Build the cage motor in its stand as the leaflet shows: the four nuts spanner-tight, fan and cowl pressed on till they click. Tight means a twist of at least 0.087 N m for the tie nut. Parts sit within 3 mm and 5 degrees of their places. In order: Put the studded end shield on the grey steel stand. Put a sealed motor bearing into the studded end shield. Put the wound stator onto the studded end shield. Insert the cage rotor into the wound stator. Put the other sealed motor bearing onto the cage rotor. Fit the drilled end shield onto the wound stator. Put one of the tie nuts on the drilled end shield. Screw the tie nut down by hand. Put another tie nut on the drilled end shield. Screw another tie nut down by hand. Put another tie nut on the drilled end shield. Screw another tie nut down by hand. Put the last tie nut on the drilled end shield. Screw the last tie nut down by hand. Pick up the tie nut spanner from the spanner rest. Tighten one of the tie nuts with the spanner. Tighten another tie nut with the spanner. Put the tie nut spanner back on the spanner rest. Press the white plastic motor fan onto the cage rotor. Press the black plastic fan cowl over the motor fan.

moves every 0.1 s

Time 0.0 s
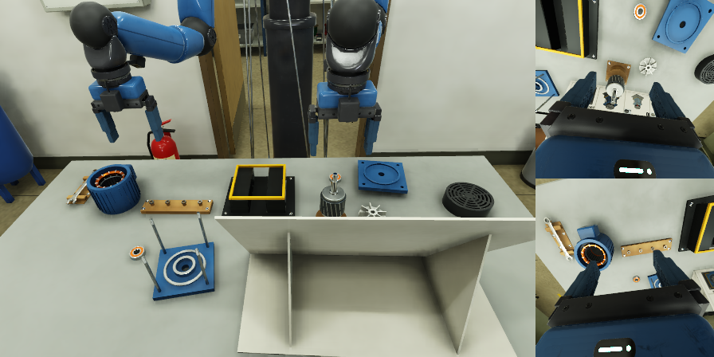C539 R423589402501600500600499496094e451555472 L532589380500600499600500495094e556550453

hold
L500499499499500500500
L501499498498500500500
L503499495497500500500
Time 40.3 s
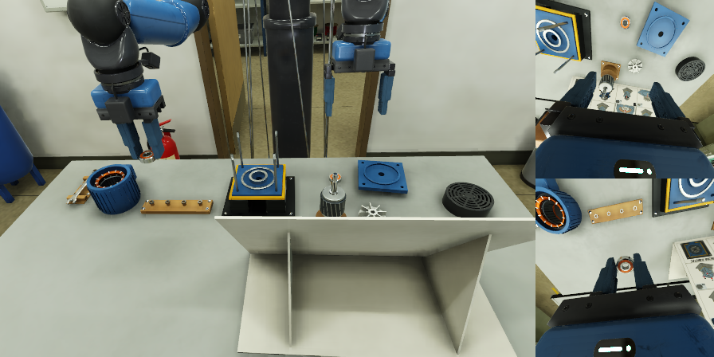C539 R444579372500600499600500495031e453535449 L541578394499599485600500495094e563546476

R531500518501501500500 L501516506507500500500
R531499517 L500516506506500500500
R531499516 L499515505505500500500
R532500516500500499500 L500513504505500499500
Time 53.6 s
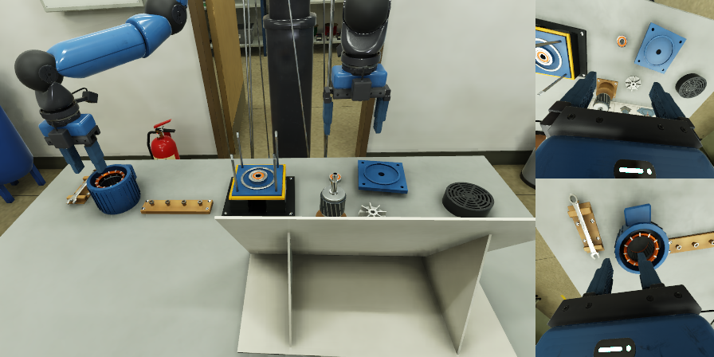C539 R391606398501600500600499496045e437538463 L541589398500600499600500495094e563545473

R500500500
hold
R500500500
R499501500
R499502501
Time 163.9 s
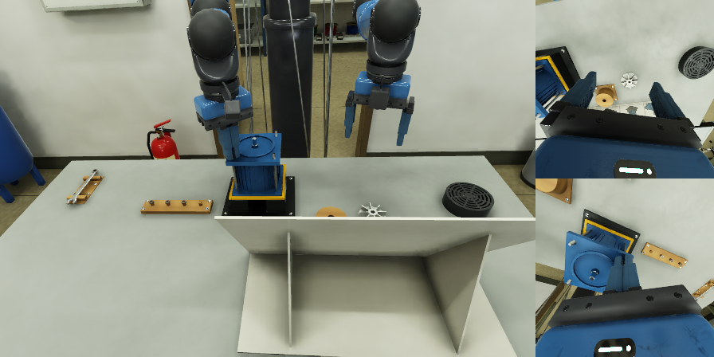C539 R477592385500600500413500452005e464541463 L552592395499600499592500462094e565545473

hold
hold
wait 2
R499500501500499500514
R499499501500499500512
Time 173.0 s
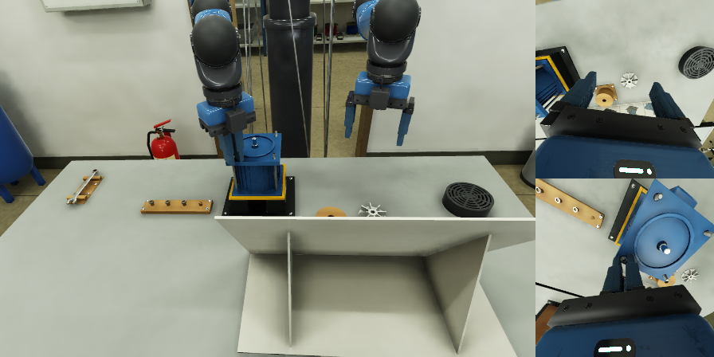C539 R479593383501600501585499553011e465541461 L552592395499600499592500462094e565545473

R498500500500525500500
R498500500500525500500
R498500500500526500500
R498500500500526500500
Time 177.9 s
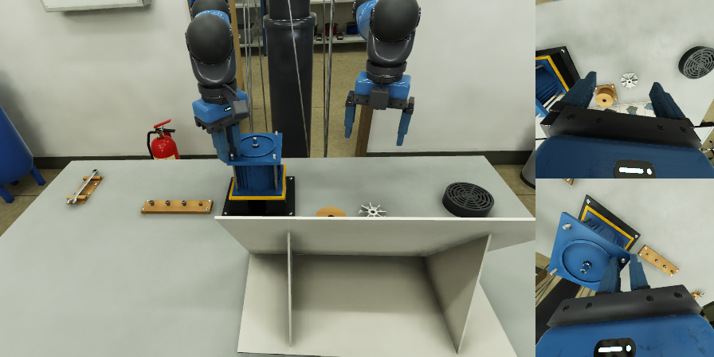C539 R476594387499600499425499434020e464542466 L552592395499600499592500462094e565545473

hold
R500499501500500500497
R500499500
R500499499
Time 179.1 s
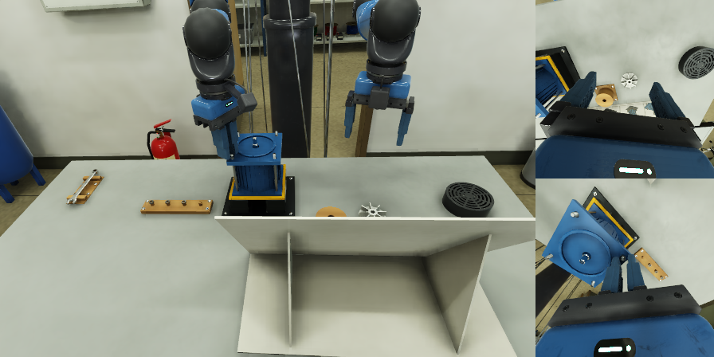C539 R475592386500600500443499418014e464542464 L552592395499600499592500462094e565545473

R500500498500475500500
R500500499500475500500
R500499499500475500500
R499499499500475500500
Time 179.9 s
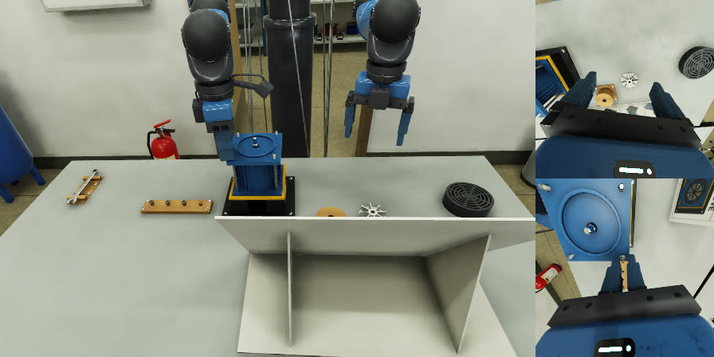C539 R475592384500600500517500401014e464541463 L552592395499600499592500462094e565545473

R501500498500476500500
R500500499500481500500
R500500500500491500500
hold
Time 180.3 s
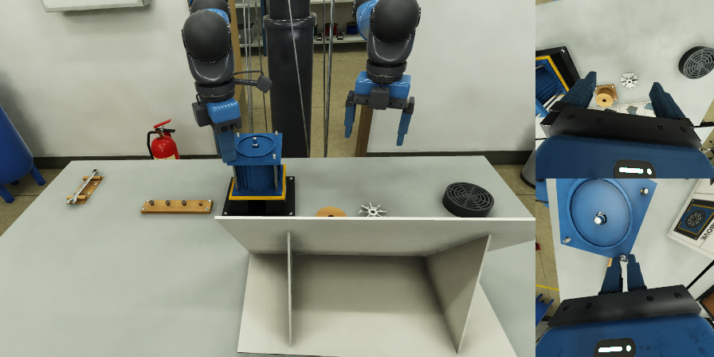C539 R476592384500600499543499410014e464541462 L552592395499600499592500462094e565545473

hold
R501499500500490500500
R501499499500479500500
R501499499500475500500
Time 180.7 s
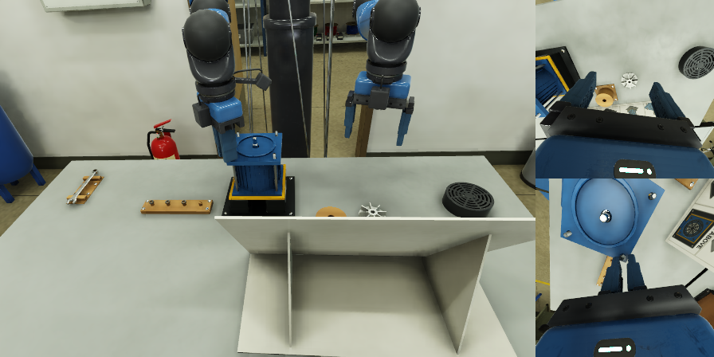C539 R476592383500600499556499417014e464541462 L552592395499600499592500462094e565545473

R501500499500475500500
R502500499500475500500
R502500499500475500500
R501500499500475500500
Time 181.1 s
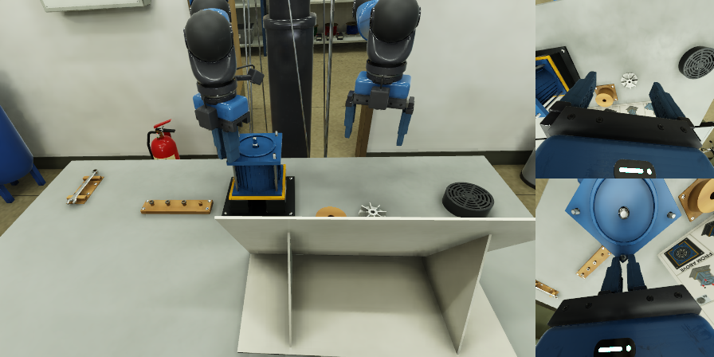C539 R477592383500600500584499445014e464541462 L552592395499600499592500462094e565545473

R501500499500475500500
R502500499500476500500
R502499500500475500500
R501499500500475500500
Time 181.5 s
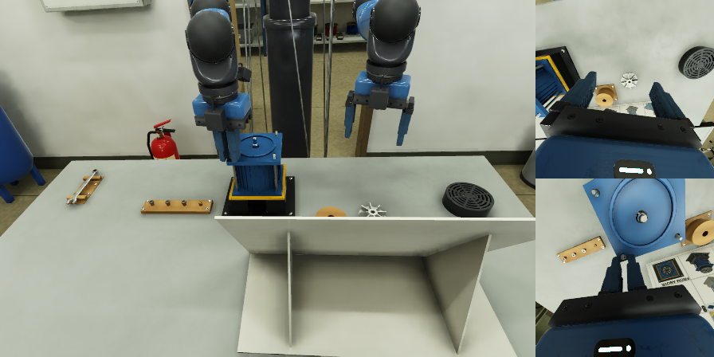C539 R477592383500600500598499481014e465541461 L552592395499600499592500462094e565545473

R502499500500475500500
R502500500500475500500
R502500500500476500500
R501499501500476500500
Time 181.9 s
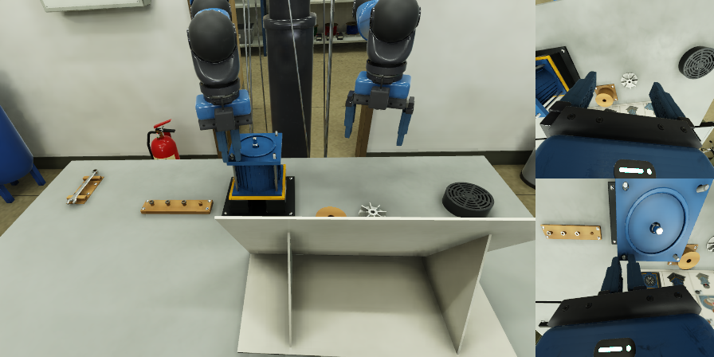C539 R478592383501600500598499519014e465541461 L552592395499600499592500462094e565545473

R501499501500475500500
R502500502500475500500
R502500501500476500500
R502499501500480500500
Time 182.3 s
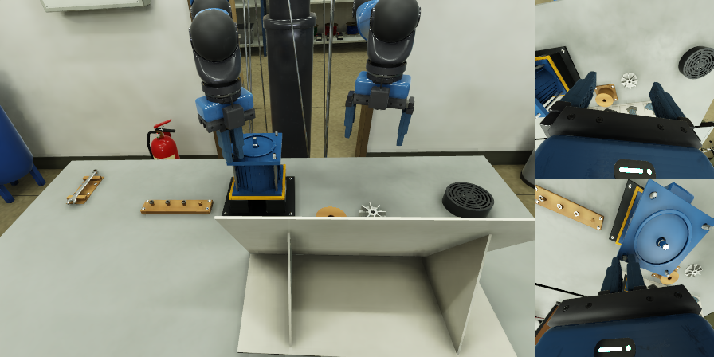C539 R479592383501600500584499554014e465541462 L552592395499600499592500462094e565545473

R502499501500486500500
R501501501500492500500
R500503501500496500500
R500504501
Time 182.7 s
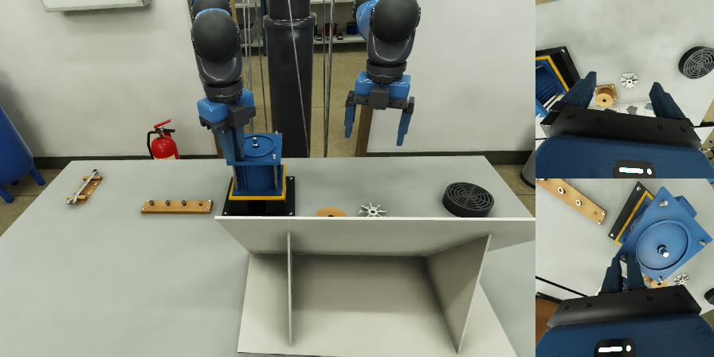C539 R479592384500600500575499566014e465541462 L552592395499600499592500462094e565545473

R500504500
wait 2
R500500500
hold
R500500500500500500497
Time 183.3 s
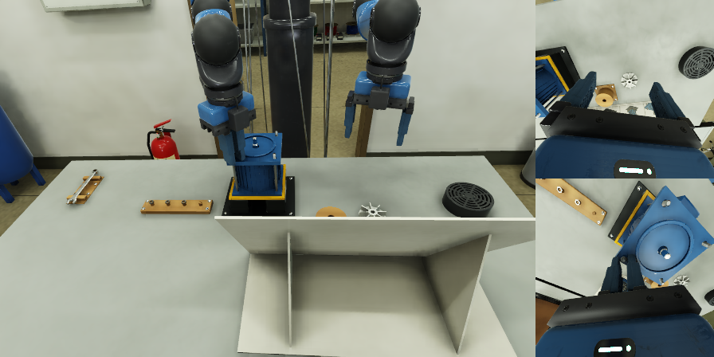C539 R479593383500600500575499566014e465541462 L552592395499600499592500462094e565545473

R500500500500500500496
hold
hold
hold
R499499500500500500497
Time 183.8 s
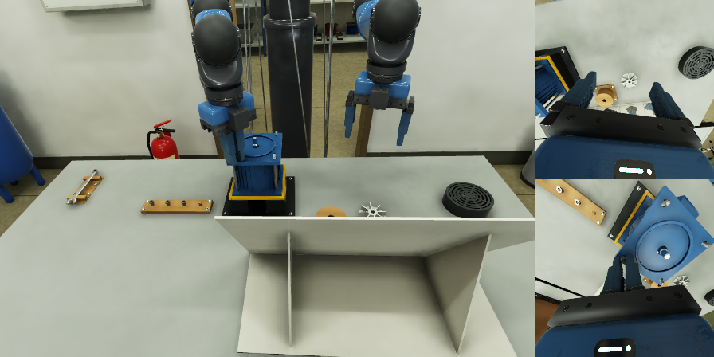C539 R479593384501600500575499566010e465541462 L552592395499600499592500462094e565545473

hold
hold
hold
hold
R499500500500505500500
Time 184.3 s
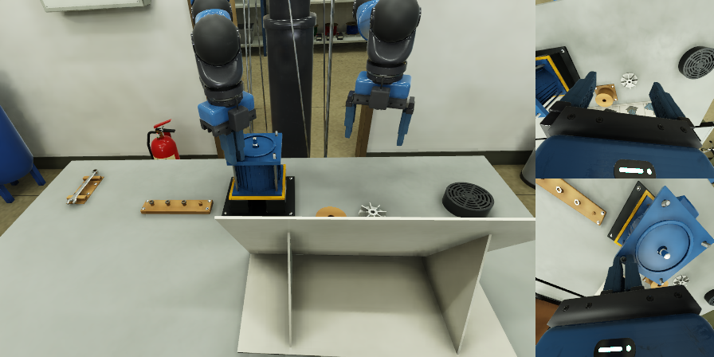C539 R479593384501600501576499565009e465541462 L552592395499600499592500462094e565545473

R498500499500512500500
R498499499500518501500
R498499499500522501500
R497499499500524500500
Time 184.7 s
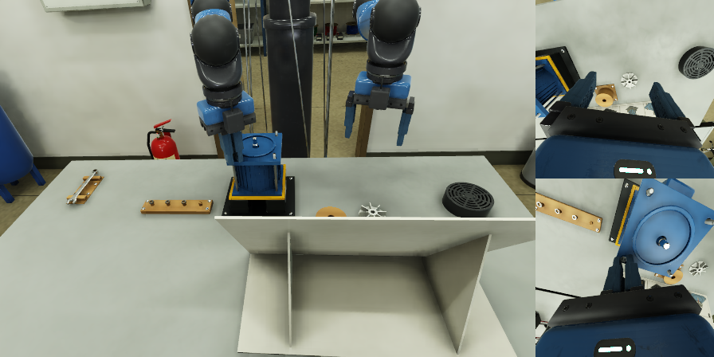C539 R479593383501600501591499541009e465541462 L552592395499600499592500462094e565545473

R497499499500525500500
R497499500500525500500
R497499500500524500500
R497499500500524501500
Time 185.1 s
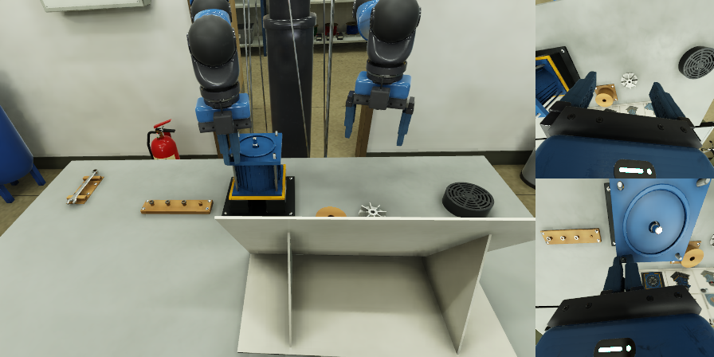C539 R478593383501600500600499508009e465541461 L552592395499600499592500462094e565545473

R497499500500525501500
R498499500500525500500
R498499500500525500500
R498500501500524500500
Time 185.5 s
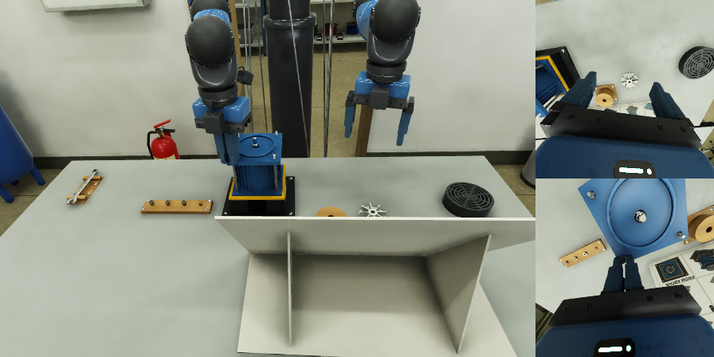C539 R477593383501600500594499466009e464541461 L552592395499600499592500462094e565545473

R498500501500524500500
R498500501500525500500
R498500501500525500500
R499500501500524501500
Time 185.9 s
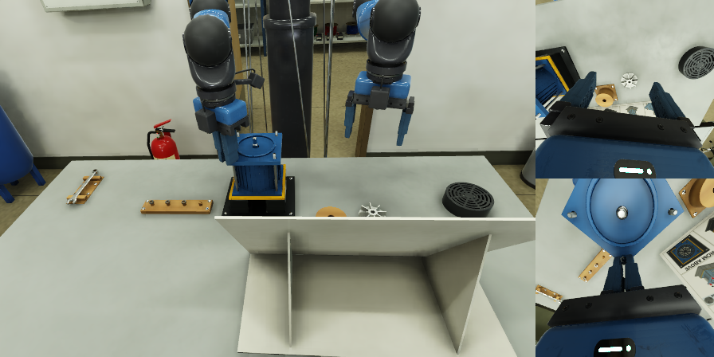C539 R476593383501600500574499433009e464541462 L552592395499600499592500462094e565545473

R499499501500524501500
R500500501500525500500
R500500501500525500500
R500500501499524500500
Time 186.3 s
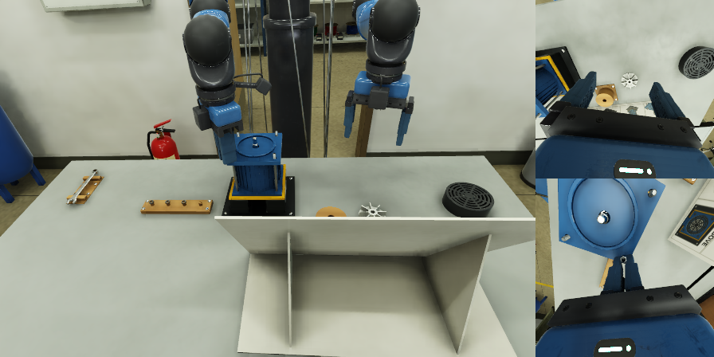C539 R475593384500600500544500410009e464541463 L552592395499600499592500462094e565545473

R500500501499524500500
R500500502500525500500
R500500502500525500500
R500500502500524500500
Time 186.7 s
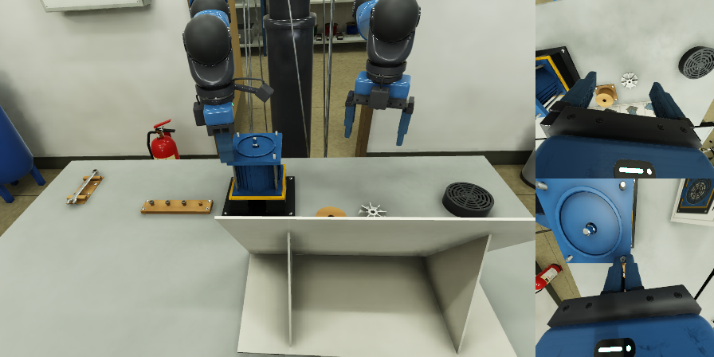C539 R475593385500600499508500400009e464542464 L552592395499600499592500462094e565545473

R500500501500524500500
R501500501500525500500
R501500501500525500500
R501500501499524500500
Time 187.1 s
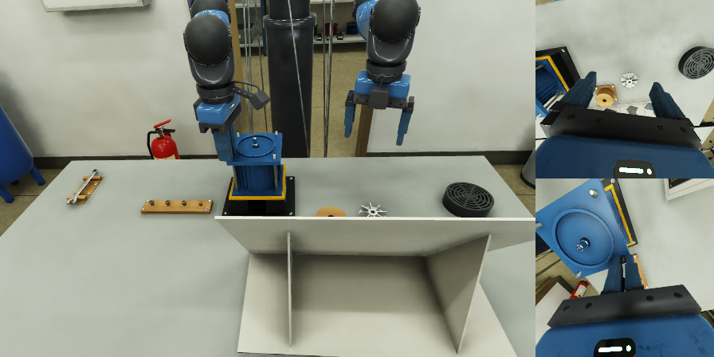C539 R475593386499600500470500405009e464542464 L552592395499600499592500462094e565545473

R502500501499524500500
R502499501500525499500
R502499501500525499500
R502499500500525500500
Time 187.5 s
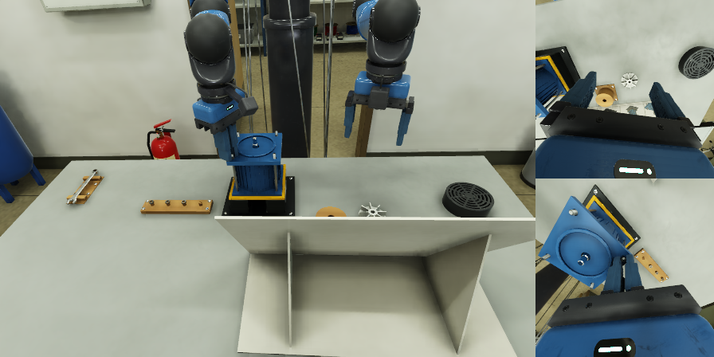C539 R476593387500600500436500423009e464542465 L552592395499600499592500462094e565545473

R502499500500523500500
R502499500499519500500
R502499499499514500500
R501499499500507500500
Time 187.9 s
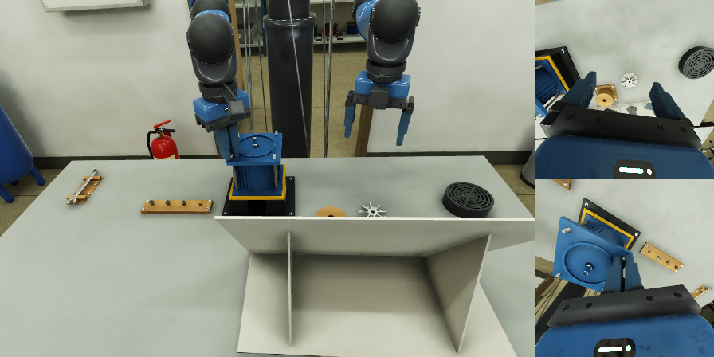C539 R476593387499600500419499441009e464542466 L552592395499600499592500462094e565545473

hold
hold
R501499499499500500506
hold
hold
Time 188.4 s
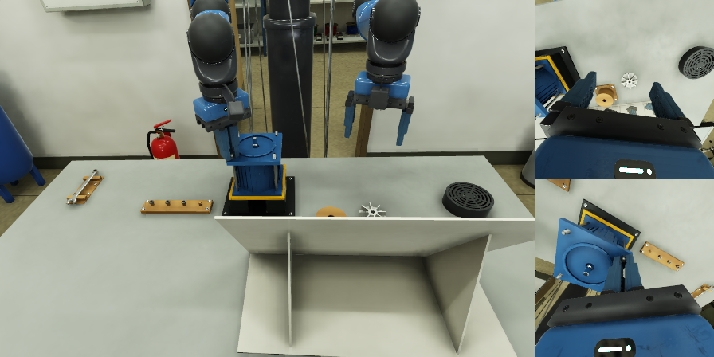C539 R476593387499600500418499443009e464542466 L552592395499600499592500462094e565545473

hold
hold
R500500500
R499499500
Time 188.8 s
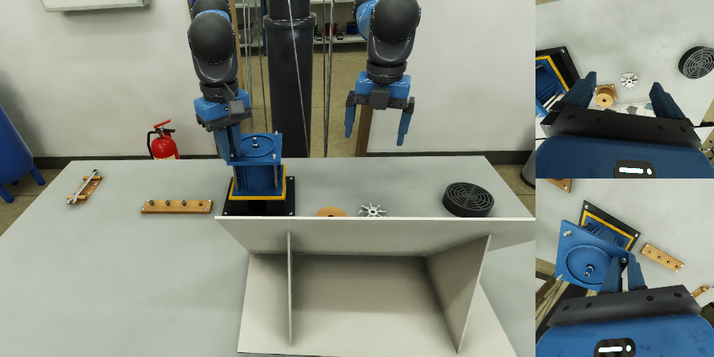C539 R476593387499600499418499443015e464542466 L552592395499600499592500462094e565545473

R499498500
R499497500500499499500
R499496500500497500500
R500496500500494500500
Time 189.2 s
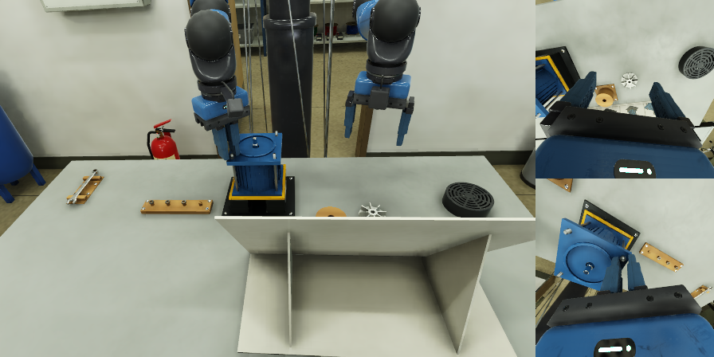C539 R476592387499600499419499441015e464542466 L552592395499600499592500462094e565545473

R500497499500490500500
R499499499500485500500
R499500499500479500500
R499500499500476500500
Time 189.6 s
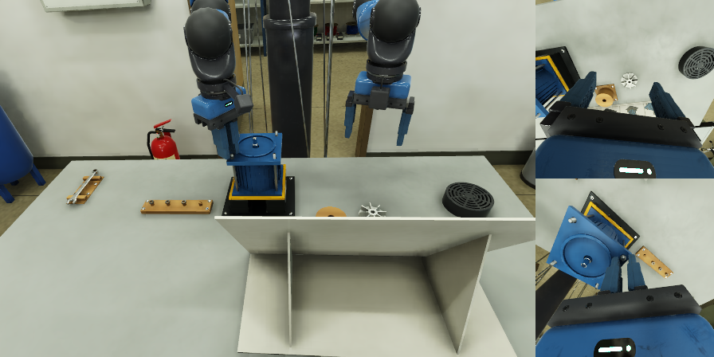C539 R476592386500600499435499424015e464542465 L552592395499600499592500462094e565545473

R499500499500475500500
R499500499500475500500
R499500498500476500500
R499500498500476500500
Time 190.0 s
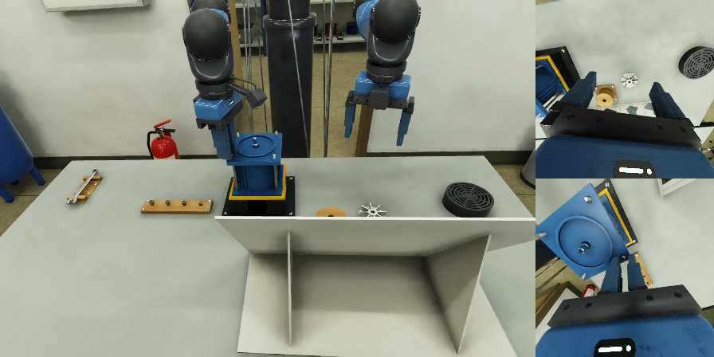C539 R475592386500600499468499405015e464542464 L552592395499600499592500462094e565545473

R500500498500475500500
R500499498500475500500
R500499498500475500500
R500500498500475500500
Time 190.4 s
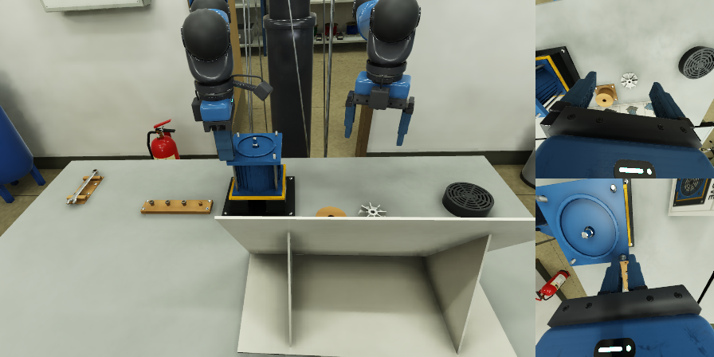C539 R475592385500600499506499400015e464541464 L552592395499600499592500462094e565545473

R501500499500475500500
R501500499500475500500
R501500499500475500500
R501500499500481500500
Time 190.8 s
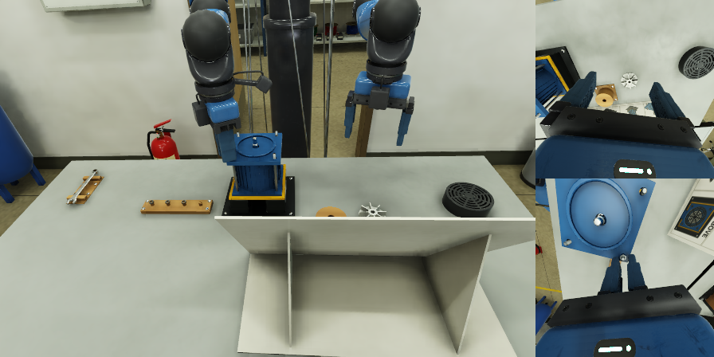C539 R476592384500600499544499410015e464541463 L552592395499600499592500462094e565545473

hold
R500500500500498500500
hold
hold
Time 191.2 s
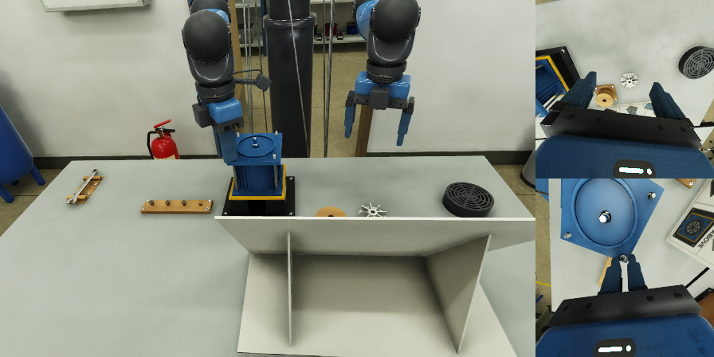C539 R476592384501600499551499414015e464541463 L552592395499600499592500462094e565545473

R500499499500490500500
R501499498500479500500
R501499499500475500500
R501499499500475500500
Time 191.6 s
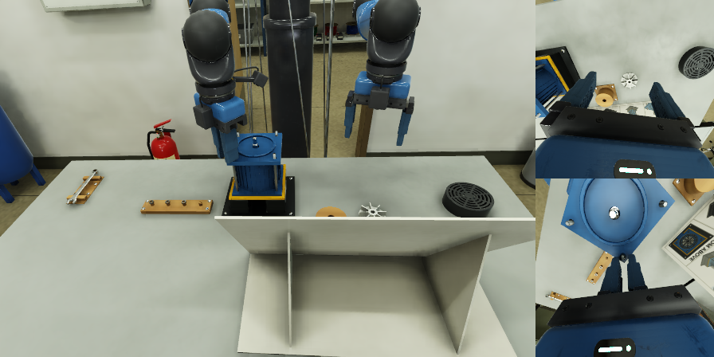C539 R476592383501600499571499430015e464541462 L552592395499600499592500462094e565545473

R502500499500475500500
R502500500500475500500
R501500500500476500500
R501500499500475500500
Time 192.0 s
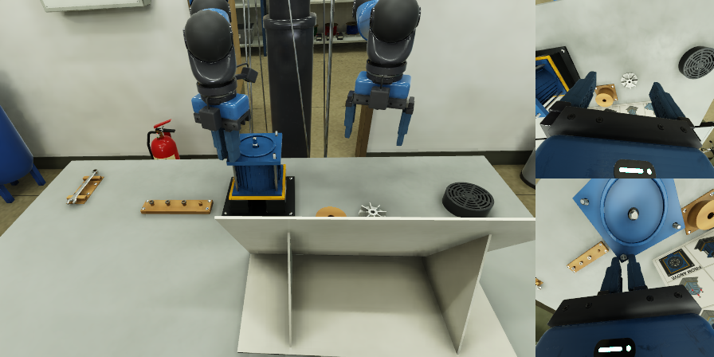C539 R477592383501600500592499461015e464541462 L552592395499600499592500462094e565545473

R502500499500475500500
R503499499500475500500
R502499500500475500500
R501499501500476500500
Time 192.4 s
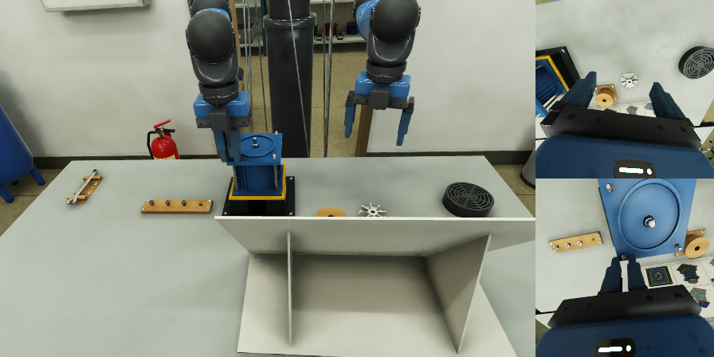C539 R478592383501600500600499494015e465541461 L552592395499600499592500462094e565545473

R502500501500476500500
R502500500500475500500
R502499500500475500500
R502499500500476500500
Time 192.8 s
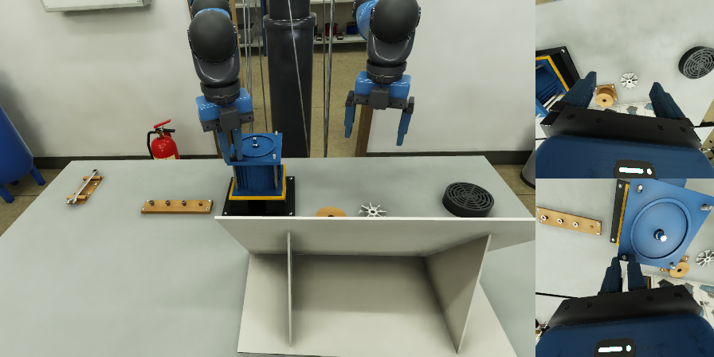C539 R478592383501600501593499537015e465541461 L552592395499600499592500462094e565545473

R502500501500481500500
R501500501500486500500
R500501500500492500500
R500503500500496500500
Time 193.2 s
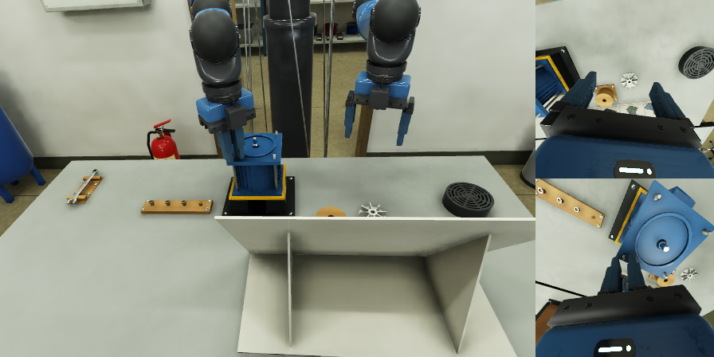C539 R479592383501600501582499557015e465541461 L552592395499600499592500462094e565545473

R500504500
R499503500
R499502500
hold
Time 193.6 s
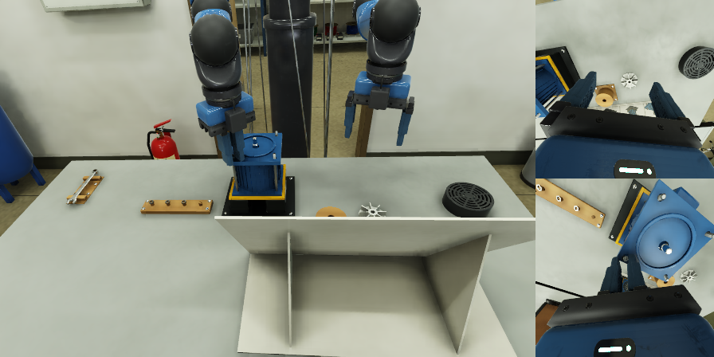C539 R479593383501600501582499558015e465541461 L552592395499600499592500462094e565545473

hold
hold
R500499500499500500497
R500499500499500500496
R501500501500500500500
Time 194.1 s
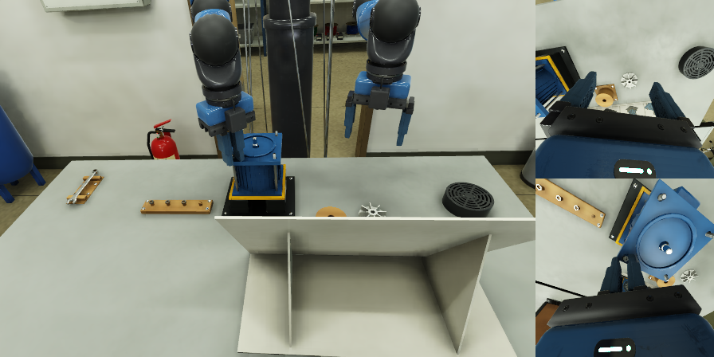C539 R479593383501600500582500558015e465541462 L552592395499600499592500462094e565545473

hold
R499500500500500500497
hold
hold
hold
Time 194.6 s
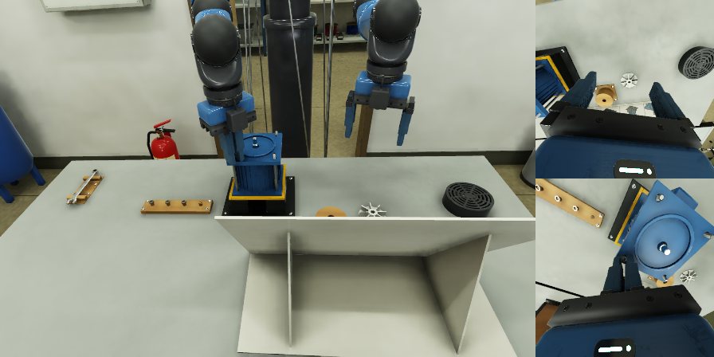C539 R479593383501600500582499558010e465541462 L552592395499600499592500462094e565545473

hold
R499500499500500500496
R499500499500500500509
hold
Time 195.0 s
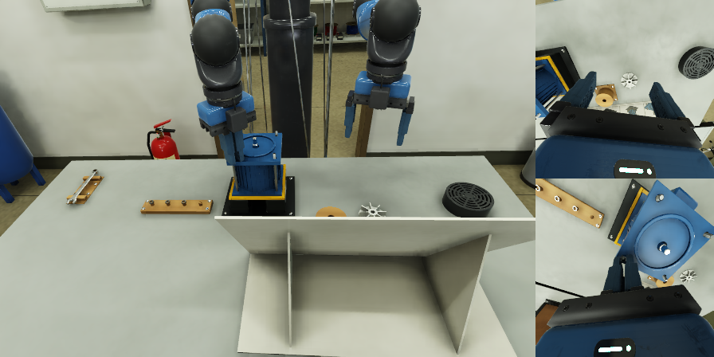C539 R479593383501600501582499558009e465541462 L552592395499600499592500462094e565545473

hold
hold
hold
R498500499500505501500
R498500499500512501500
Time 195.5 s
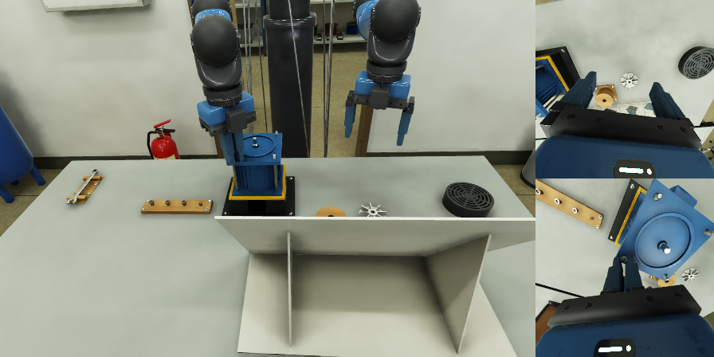C539 R479593383501600501585499553010e465541461 L552592395499600499592500462094e565545473

R498500498500518500500
R497500498499523500500
R497500499499525500500
R497500499500526500500
